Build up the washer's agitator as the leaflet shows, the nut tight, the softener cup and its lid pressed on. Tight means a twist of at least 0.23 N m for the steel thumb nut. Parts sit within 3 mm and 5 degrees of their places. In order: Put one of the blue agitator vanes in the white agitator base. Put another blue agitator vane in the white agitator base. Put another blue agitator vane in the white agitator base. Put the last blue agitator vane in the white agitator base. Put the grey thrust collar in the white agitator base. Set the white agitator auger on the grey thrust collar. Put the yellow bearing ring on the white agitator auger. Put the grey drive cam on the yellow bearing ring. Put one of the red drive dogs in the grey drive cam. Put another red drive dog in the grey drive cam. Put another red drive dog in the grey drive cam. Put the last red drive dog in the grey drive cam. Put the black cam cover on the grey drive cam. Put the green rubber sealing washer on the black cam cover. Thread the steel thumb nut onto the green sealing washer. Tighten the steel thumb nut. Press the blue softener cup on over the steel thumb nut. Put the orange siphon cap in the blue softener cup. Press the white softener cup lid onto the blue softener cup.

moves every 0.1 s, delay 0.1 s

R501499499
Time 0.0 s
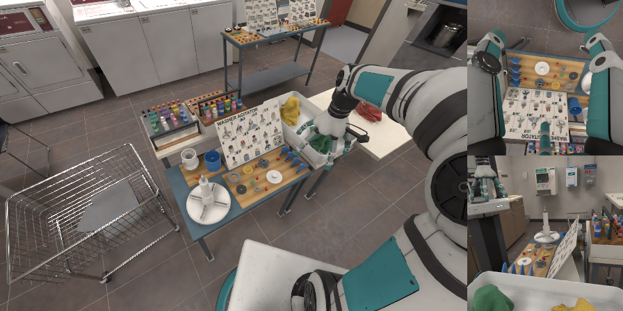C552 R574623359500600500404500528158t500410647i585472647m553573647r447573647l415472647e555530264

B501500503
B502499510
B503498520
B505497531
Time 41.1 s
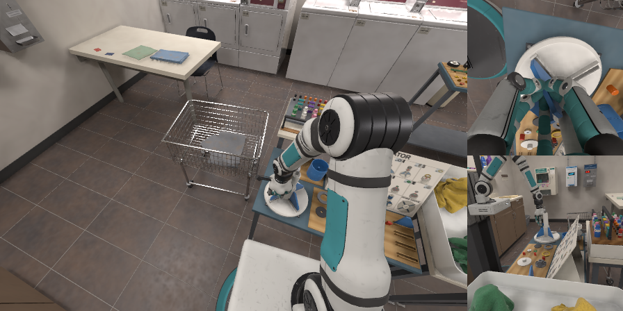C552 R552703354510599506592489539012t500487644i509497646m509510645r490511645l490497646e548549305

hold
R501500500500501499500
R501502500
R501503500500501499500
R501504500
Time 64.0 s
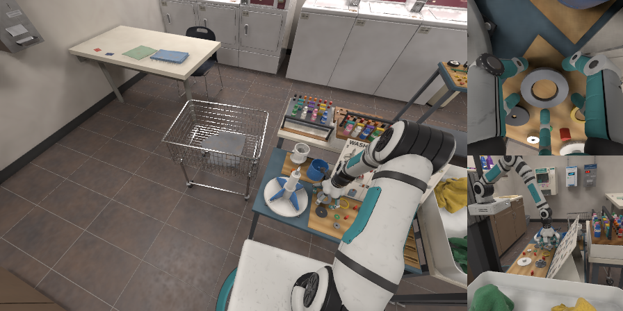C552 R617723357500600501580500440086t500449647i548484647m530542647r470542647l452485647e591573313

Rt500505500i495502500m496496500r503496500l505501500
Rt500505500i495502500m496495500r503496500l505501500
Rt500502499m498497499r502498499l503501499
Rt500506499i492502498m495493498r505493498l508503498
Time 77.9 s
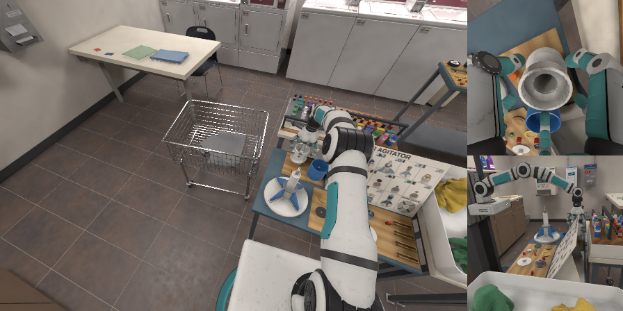C552 R594697419499600500599500483099t500443647i554483647m534546647r466546647l445482647e572591329

hold
hold
Rt500502500i498501500m498498500r502498500l502501500
Rt500506500i494502500m496496500r504495500l506502500
Rt500509500i491503500m494493500r505493500l509503500
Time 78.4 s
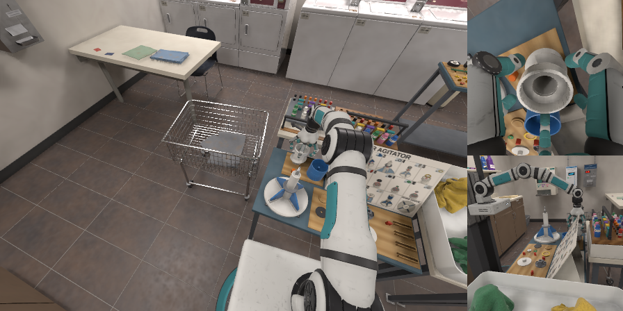C552 R594698419500600500599500483098t500443647i554483647m534546647r466546647l446482647e572592329

Rt500511500i490503500m494491500r506491500l510503500
Rt500502500i498500500m499498500r501498500l502500500
Rt500506498i492502498m495493498r505493498l508502498
Rt500510497i486504496m491488496r509488496l514505496
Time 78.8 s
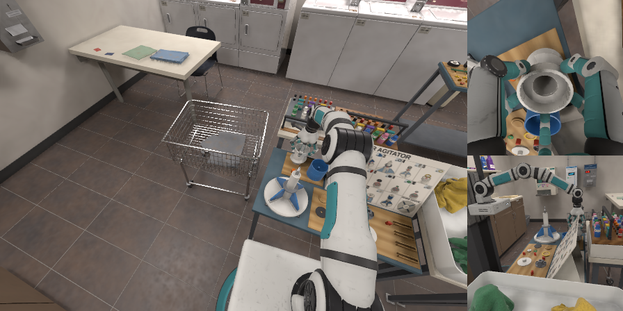C552 R594698419500600500599500483077t500454646i544486646m528538646r472538646l455485646e572592329

Rt500514497i481506495m488484495r512483495l519506495
hold
Rt500512497
hold
Rr512485495
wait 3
R500498498
R500497499
hold
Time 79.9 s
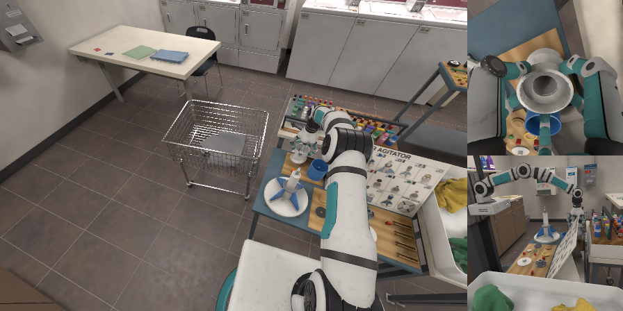C552 R594698419500600500599500483076t500455646i543486646m527537646r472537646l456485646e572592329

hold
R501488498
R501477497
R498469492
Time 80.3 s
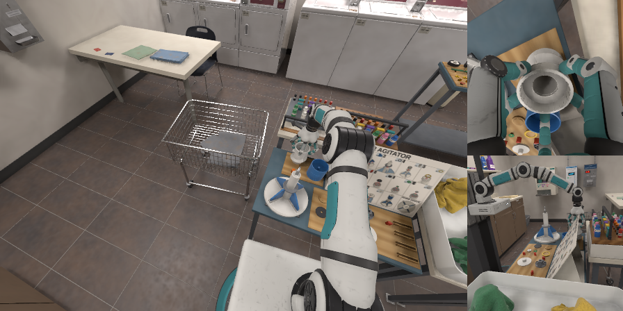C552 R594694419500600500599500483076t500455646i543486646m527537646r472537646l456486646e572591328

R494466485
R489460479
R486456473
R485455471
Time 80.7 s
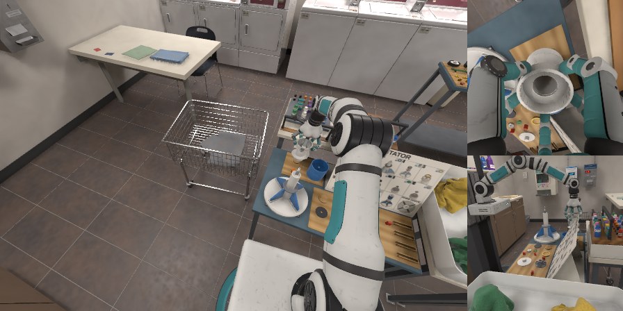C552 R590676410500600501599500483076t500455646i543486646m527537646r473537646l456486646e569570320

R486455471
R487455472499500500500
R488455473
R487456472
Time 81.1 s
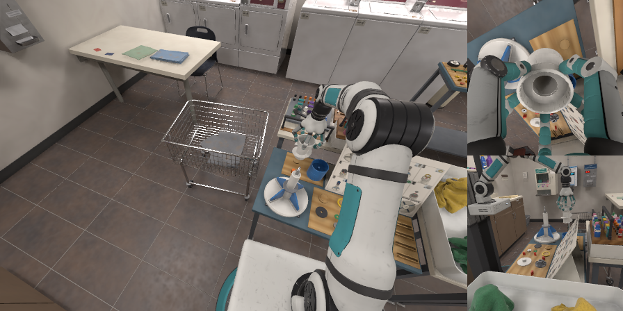C552 R584657398500600501599500483076t500455646i543486646m527537646r473537646l456486646e564553306

R487457470
R487456470
R486456470
R485458468
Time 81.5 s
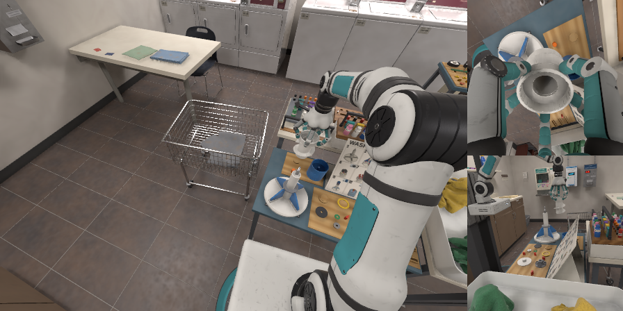C552 R577638385500600501599500483076t500455646i543486646m527537646r473537646l457486646e560540291

R485462466
R486469464
R487478463
R489492465
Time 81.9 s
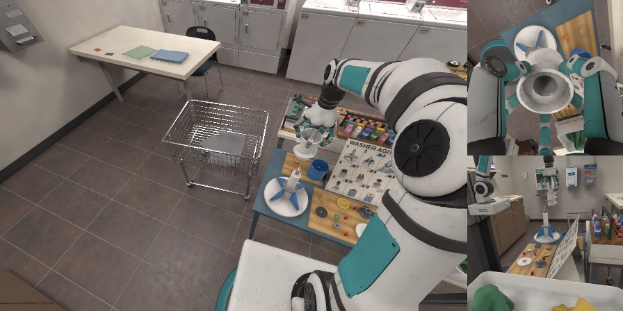C552 R572626372500600501599500483076t500455646i543486646m527537646r473537646l457486646e556534278

R491504470
R495515480
R499522490
R501527496i483507495m488486495l517506496
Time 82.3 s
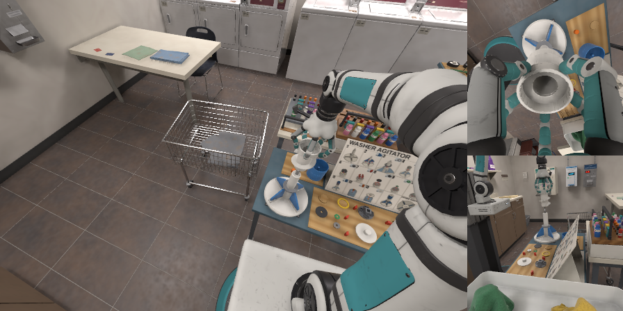C552 R568631362500600500599500483076t500455646i543486646m527537646r473537646l457486646e554531268

R501528499
R501523499
R501516499
R501512498
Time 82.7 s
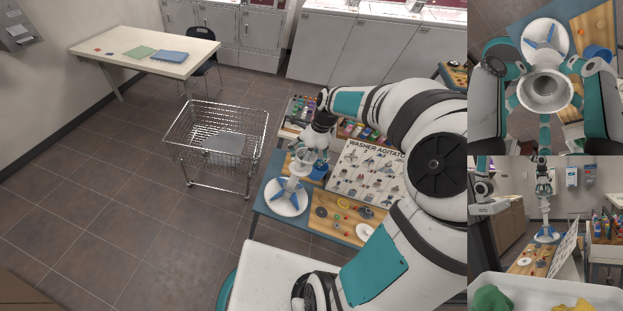C552 R568641361500600500599500483076t500455646i543486646m527537646r472537646l457486646e555532271

R500512498
R500518499
R501525499
R501531498
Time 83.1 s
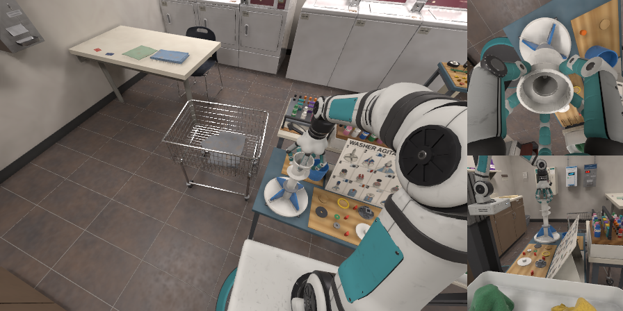C552 R568649362500600500599500483076t500455646i543486646m527537646r472537646l457486646e556533275

R501534498
R501532498
R502527497
R501519498
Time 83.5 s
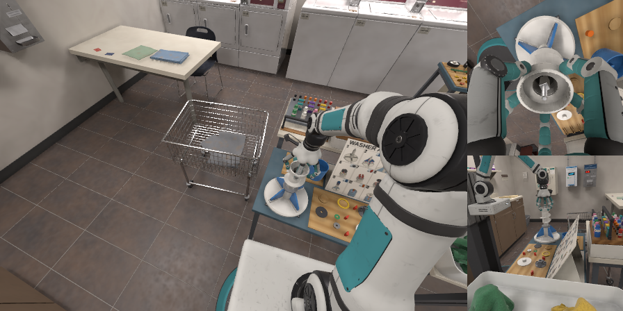C552 R568664361500600500599500483076t500455646i543486646m527537646r472537646l457486646e557536283

R501512499
R501508499
R501506498
R501503499i483506495r513486495l517507495
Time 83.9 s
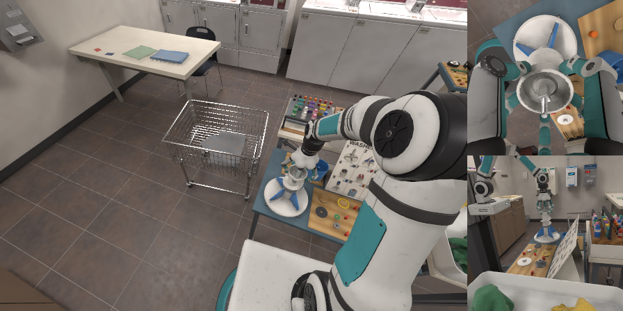C552 R568670361500600500599500483075t500455646i543486646m527537646r472537646l457485646e557538287

hold
hold
R501499499
hold
hold
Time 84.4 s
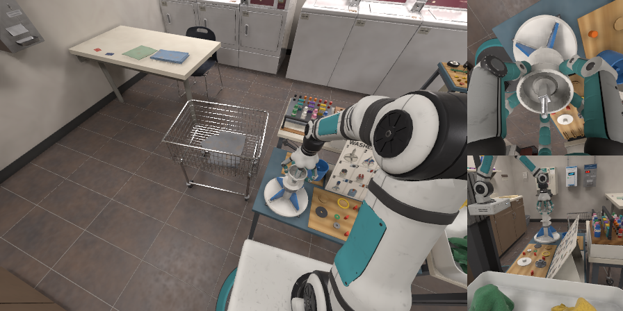C552 R568669361500600500599500483075t500455646i543486646m527537646r472537646l456486646e557538287

hold
R501499499
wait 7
Rt500510498i487505497m491489497r511489497l513506497
Rt500504499i495502499m496496499r504496499l505502499
Rt500499500i501500500m500501500r499500500l500499500
hold
Rt500499500m500501500r500501500l499500500
Ri501500500r500501500
Rt500498500i502499500m502502500r499502500l498500500
Rt500493500i506498500m504505500r497506500l494498500
Rt500492500i508498500m505506500r496507500l491498500
Rr497504500l494498500
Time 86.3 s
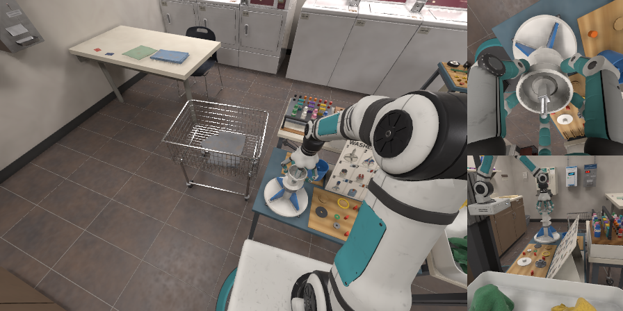C552 R568670361500600500599500483084t500450646i547485646m529540646r470541646l452484646e557538287

Rr499502500
hold
R500498498
R500489498
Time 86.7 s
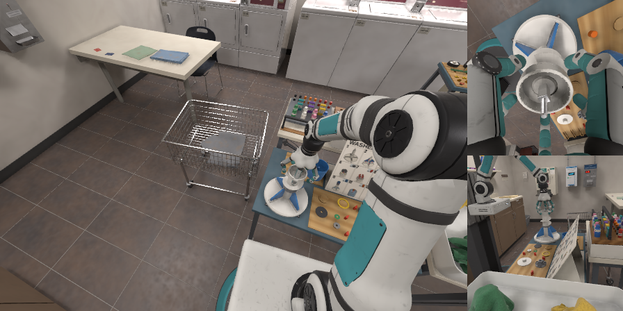C552 R568669361500600500599500483095t500444646i553483646m533545646r467545646l447483646e557538287

R500479499
R500472499
R501468499t500501500i499500500m499499500r501499500l501501500
R508472499500501500500t500505500i495501500m497496500r503496500l505502500
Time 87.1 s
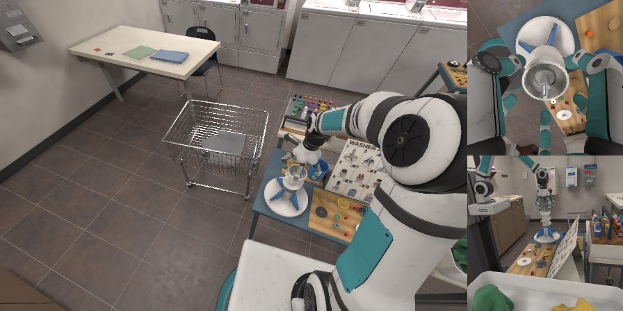C552 R568658361500600500599500483095t500444646i553483646m533545646r468545646l447483646e556535280

R516479499t500508500i492502500m495493500r505493500l508503500
R527486498500502500500t500510500i490503500m494492500r506492500l510503500
R537492498500503500500t500503500i495501500m497496500r503496500l505501500
R542503498500503500500i500500501m499500500r500499500l500500501
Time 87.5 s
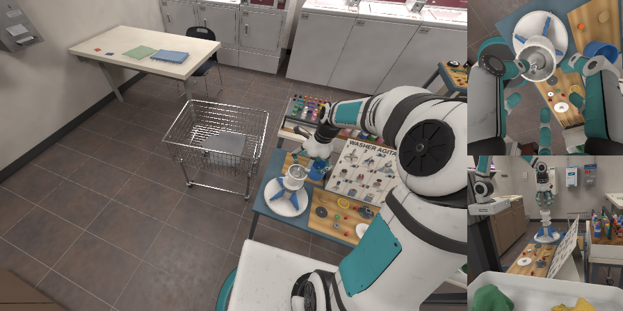C552 R579651361500600500598500480077t500454646i544486646m528537646r473538647l456486646e559534278

R542515497500503500500t500502500i499500500m499499500r501498500l501501500
R540526496500503500500i497501500m498497500r502497500l504501500
R538533495500503499500t500508499i489504498m493491498r507491498l511504498
R534537494500503499500t500501500i498501500m499499500r501499500l502500500
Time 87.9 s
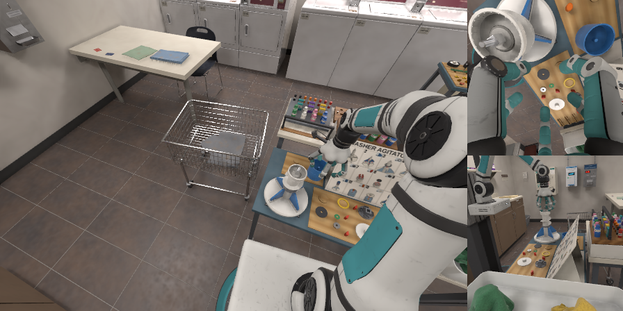C552 R595660360499600500597501476073t500455646i543486646m526536646r474536646l457486647e564537283

R531538493500503499500
R531539492501503499500t500498501
R531539492501503499500
R531538491500503500500l499500500
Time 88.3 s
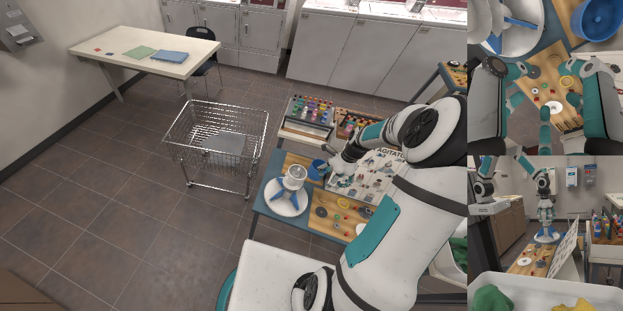C552 R611680357500600500596500471071t500456647i541487646m525535646r475535646l459486647e576546293

R532538491500503500500
R532538490501503499500
R531538489501503499500
R532536490
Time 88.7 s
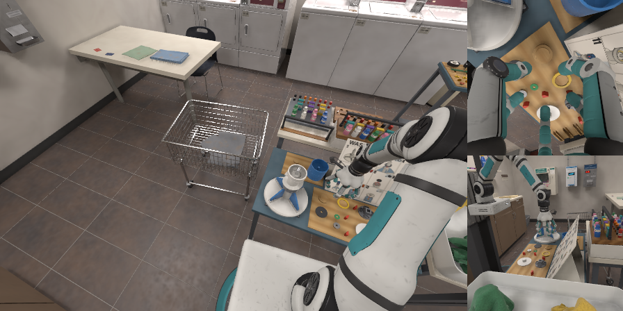C552 R625698353500600500594500466071t500456647i541487646m526536646r475535646l458486647e588556300

R532533491500502499500
R529529492500503499500
R525525493
R516519495500501500500
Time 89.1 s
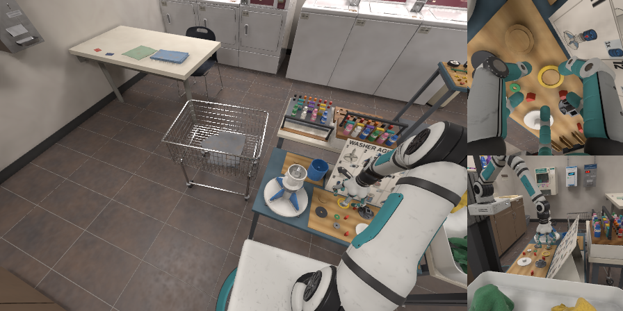C552 R636710350500600500593500463071t500456647i541487646m526536646r475535646l458486647e596565303

R506513497
R501506499
R500501499501500499500
hold
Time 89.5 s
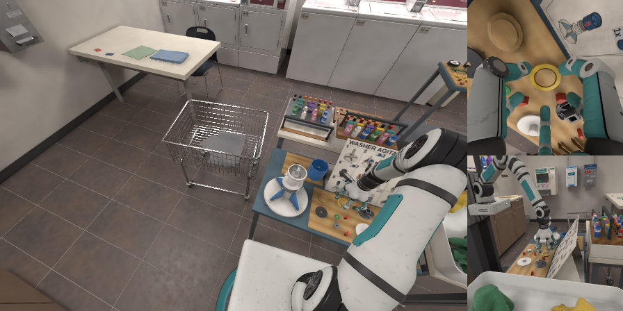C552 R640715349500600500593500463071t500456647i541487646m526536646r475535646l458486647e600570304

hold
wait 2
R499499500
R498500500
hold
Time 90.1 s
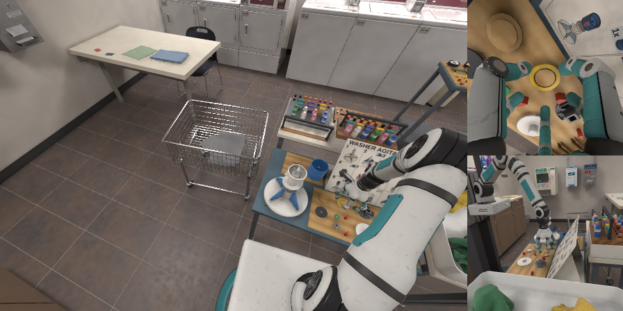C552 R639715350500600500593500463071t500456647i541487646m526536646r475535646l458486647e600570304

hold
hold
R500510499
R501521499
R501521499
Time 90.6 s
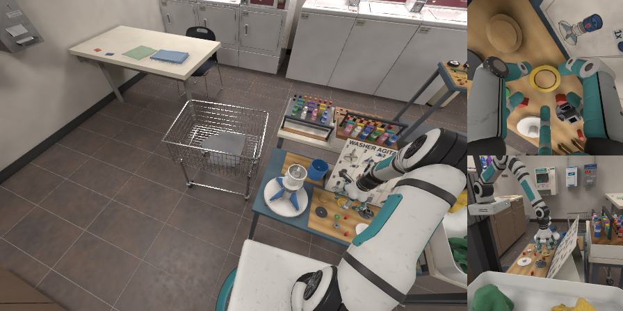C552 R639719349500600500593500463071t500456647i541487646m526536646r475535646l458486647e602574306

R500514500
R499506499
R500501499
hold
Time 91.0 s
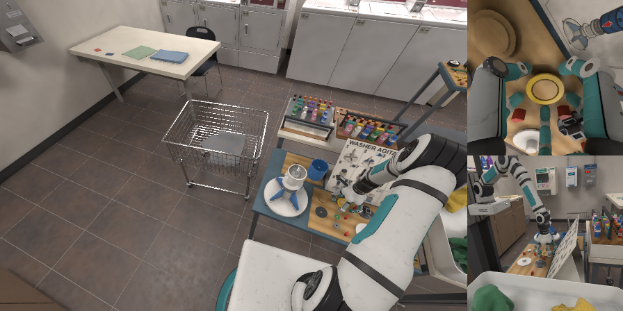C552 R639724349500600500593500463071t500456647i541487646m526536646r475535646l458486647e603577307

Rt500504500i497501500m498497500r502497500l503501500
Rt500508500i494502500m496495500r504495500l507502500
Rt500510500i491503500m495492500r506492500l510503500
Rt500506500i496501500m497496500r503496500l505502500
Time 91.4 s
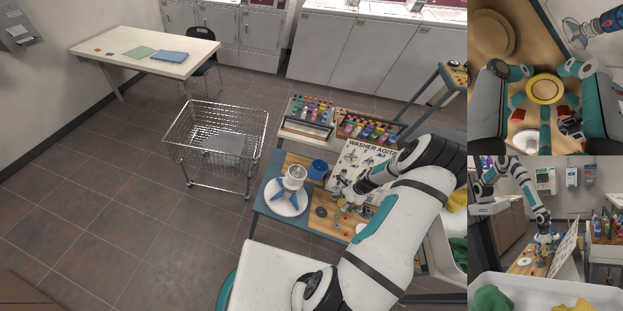C552 R640724349500600500593500463062t500462647i538488646m523532646r477532646l462488647e603577307

Rt500505500i496501500m497496500r503496500l505502500
Rt500503499i499500500m499499500r501499500l502501500
Rt500506498i494502498m496495498r504494498l506502498
Rt500508497i491503497m494492497r506492497l509503497
hold
Rr505493497l507502497
Rm495493497
hold
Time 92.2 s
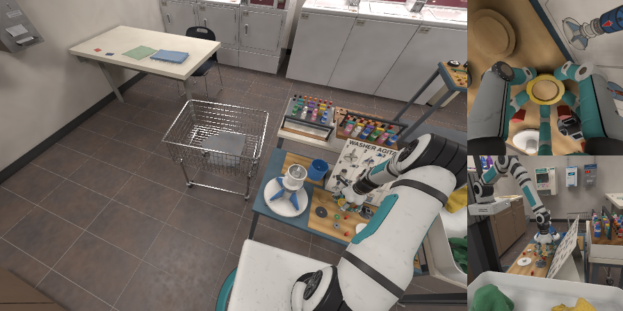C552 R640724349500600500593500463053t500466647i533490646m521528646r480528647l468490646e603577307

hold
R499488500
R497476500
R490466501
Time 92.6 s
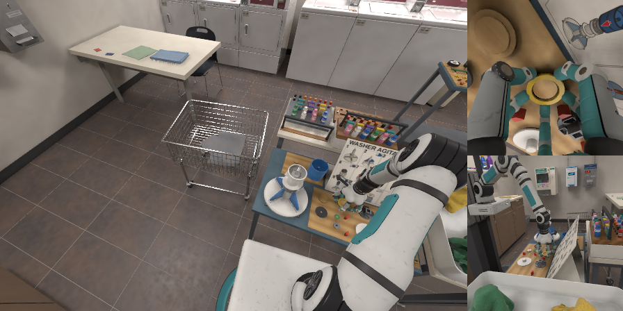C552 R639723350500600500593500463053t500466647i533490646m521528646r480527646l468490646e602575306

R483460503
R474458505
R467459505
R466459505
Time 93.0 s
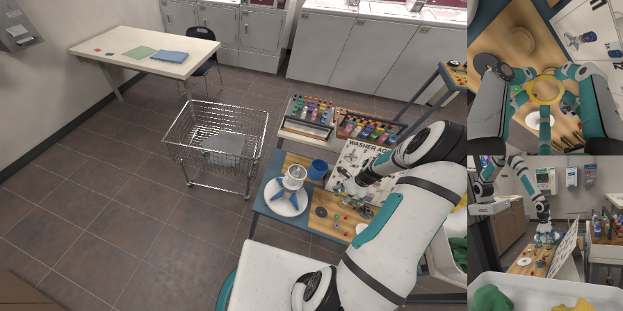C552 R632706351500600501593500463053t500466647i533490646m521528646r480527646l468490646e594562302

R467458506i492501498r506494497
R466457506
R465457505
R465456505
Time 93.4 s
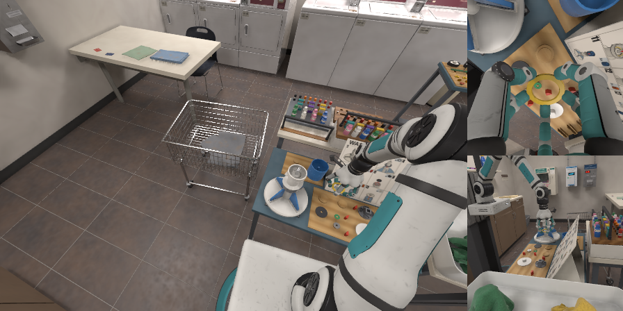C552 R617687354501600501593500463053t500466647i533489646m521528646r480528646l468490646e581549295

R466455505
R467455505
R468456504
R465459504
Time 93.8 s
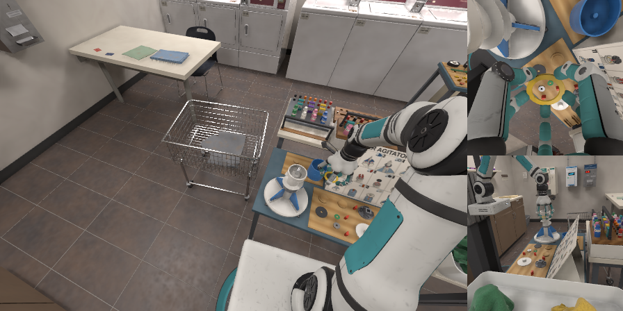C552 R602668357501600501593499463053t500466647i533489646m521528646r480528646l469490646e569539286

R461463504i492503497l506502498
R458473505
R458483506
R459496506
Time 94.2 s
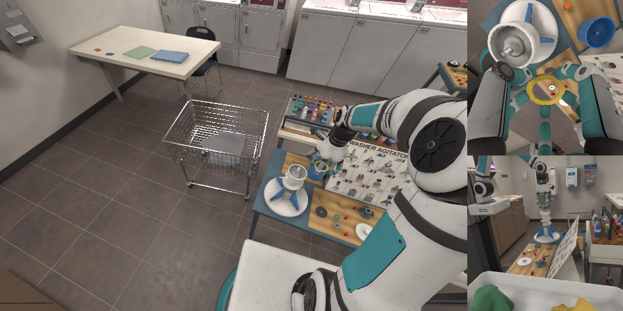C552 R585652359501600501593499463053t500466647i533489646m521528646r480528646l468490646e560534277

R462506505
R473515503
R486519501
R495521499
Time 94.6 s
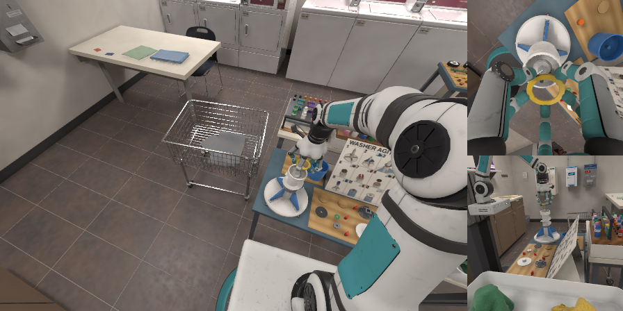C552 R568655362501600500593499463053t500466647i533490646m521528646r480528646l468490646e556534280

R500521498
R501517498
R501512498
R501506499
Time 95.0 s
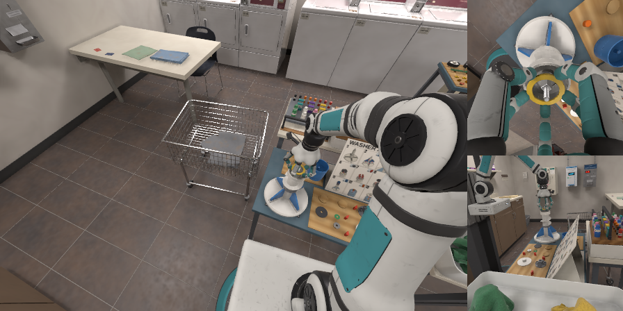C552 R567663361500600500593500463053t500466647i533490646m521528646r480528646l468490646e556536283

hold
hold
R501499499
hold
Ri492501497m494493497r506493497l505501499
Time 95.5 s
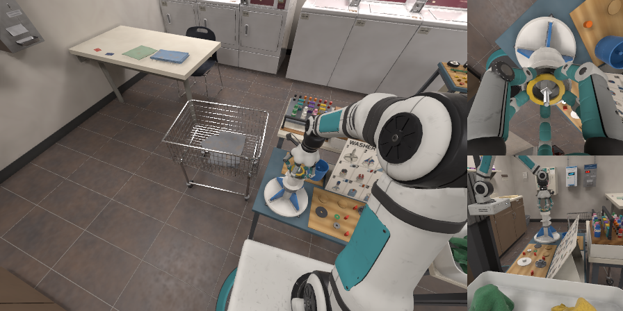C552 R567665362500600500593500463053t500466647i533490646m521528646r480528646l468490646e557536284

hold
Rt500504498i495501498m496495498r504496498l503501499
Rt500501500i499500500m500499500r501499500l501500500
Rt500499500i501500500m501500500r500501500l500500499
Rm501501500r500501500l499500500
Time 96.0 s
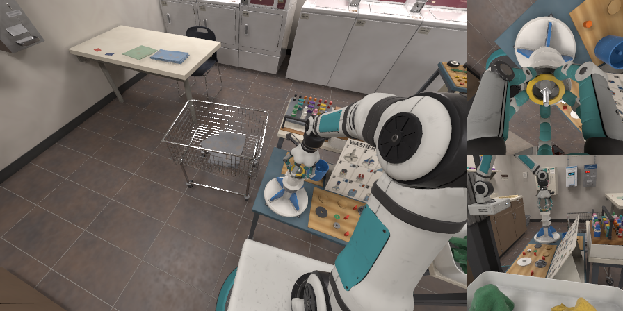C552 R567665362500600500593500463055t500465647i534489646m522529647r479529647l468490646e557536284

Rt500499500i501500500r500501500
Rt500499500i501500500m500501500r499501500l499500500
Rt500497500i503499500m501502500r498502500l497499500
Rt500497500
Rl498499500
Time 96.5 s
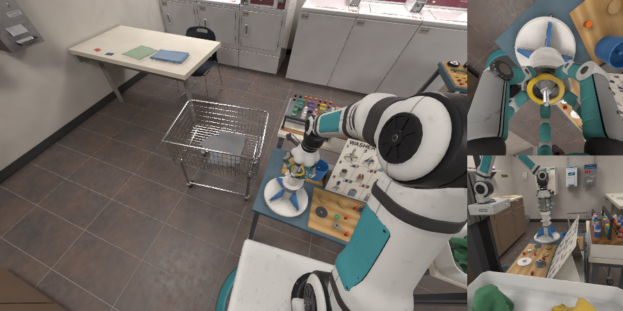C552 R567665362500600500593500463058t500463647i535489646m522531647r478530647l466489646e556536284

Rm500500499
R501495499
R502485498
R503477498t500503500i498500501m499499501r502497500l502500501
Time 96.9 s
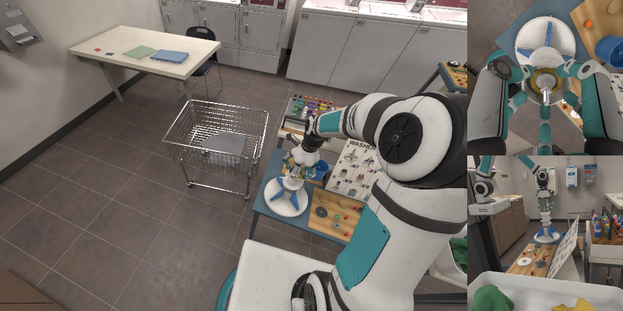C552 R567663361500600500593500463061t500461647i537488646m523531646r477531647l464489646e556536282

R503475499t500506500i496501501m498497501r503496500l504501501
R509478499i495501500r503496500l504501500
R522483498t500505500i494502500m497496500r503496500l505502500
R534488496500501500500t500501499i498501499m499499499r501499499l502501499
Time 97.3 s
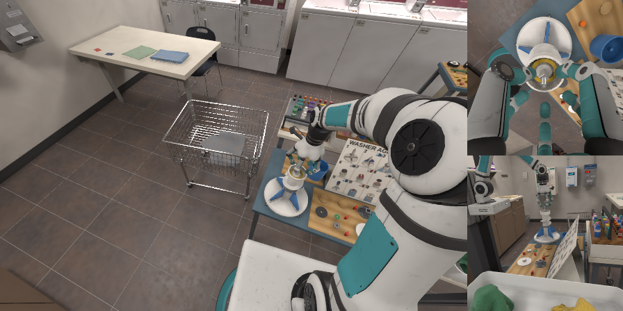C552 R569654361500600501593500463053t500466647i534489647m521529647r480528647l467489647e556534278

R545492494t500505498i494502498m496495498r504495498l506502498
R550497493500501500500t500501500i498501500m499498500r501499500l501500500
R550505492t500501500i497501500m499499500r501498500l502501500
R548513491t500504499i494502498m497495498r503495498l506502498
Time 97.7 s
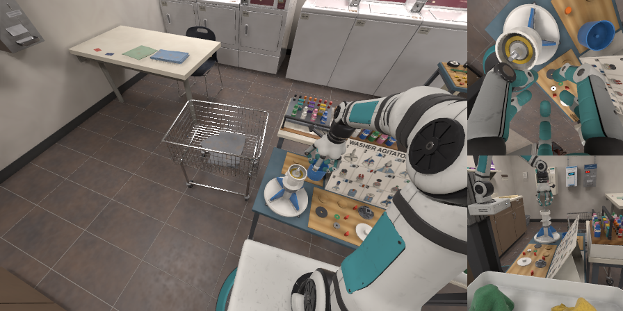C552 R587651360500600501592500461044t500470646i529491646m518525646r483524646l472491646e561534277

R545522490500501499500t500499500i501500500m500500501r499500500l499500500
R542528490t500498501i502499501r499502501l498499501
R538532490500501499500
R535535489500501500500
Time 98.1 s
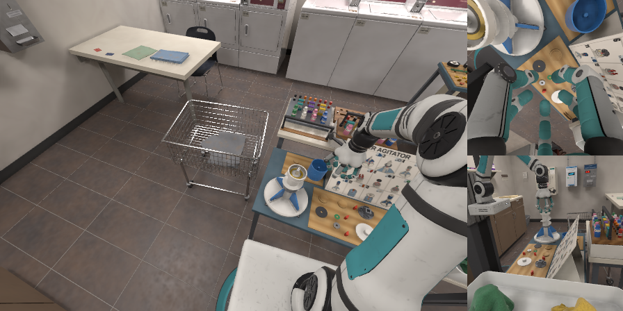C552 R610662356500600500592500460045t500470646i529491646m518525647r482524646l472491646e572539285

R534536488500501500500
R535536488500501499500
R536535489
R536535489501501499500
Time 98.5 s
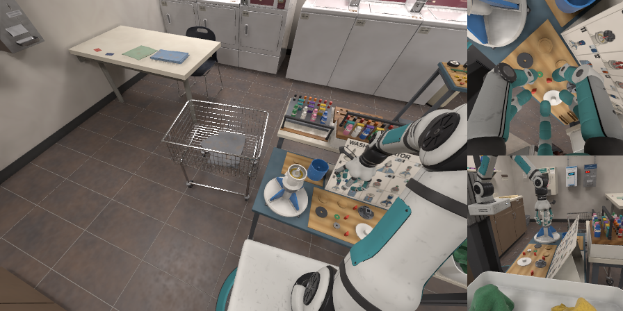C552 R623677351499600500591500459046t500469647i529490647m518525647r482525646l471490647e581545290

R537534488
R538533487500501499500
R539531487
R539529486
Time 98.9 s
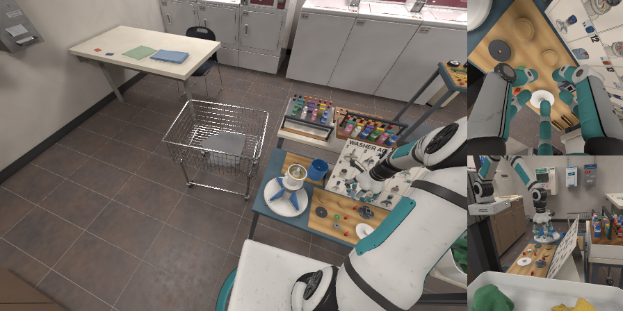C552 R642694346500600500591500458046t500469647i529490647m518525647r482525646l471490647e597558295

R539527486500501500500
R537524487
R532520488501501499500
R524516490
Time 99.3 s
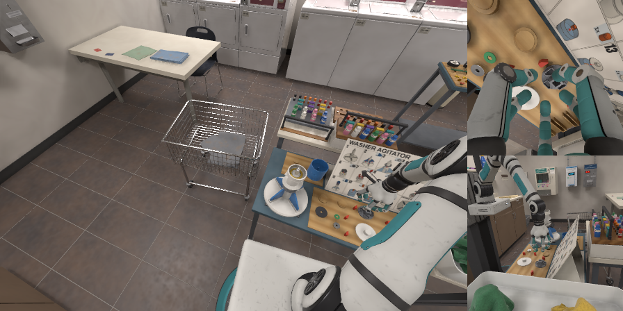C552 R659706340499600500590501457046t500469647i529490647m518525647r482525646l471490647e608570295

R512513494
R503509498
R500504499
hold
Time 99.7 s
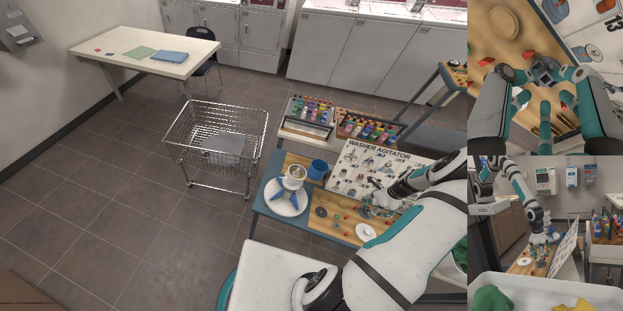C552 R664712338500600500590500456046t500469647i529490647m518525647r482525646l471490647e611573295

hold
hold
R500507500
R500514501
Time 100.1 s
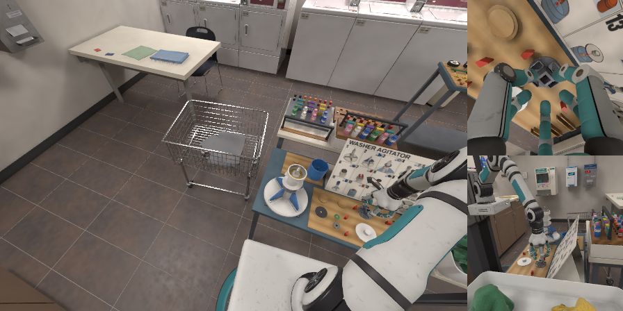C552 R664712338500600501590500456046t500469647i529490647m518525647r482525646l471490647e611573295

R499516500
R499514500
R499511499
R500507499
